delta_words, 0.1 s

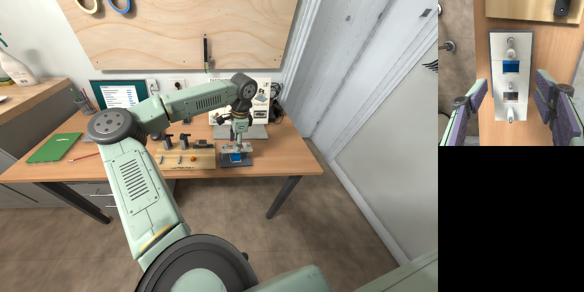R 76 439 453, 0 100 0, -9 0 100, 64. Base. Camera 553, 0 71 71, 100 0 0

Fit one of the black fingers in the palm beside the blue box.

R left 24 up 33 away 4 tipaway 3 tipleft 1 close 14 B500500500
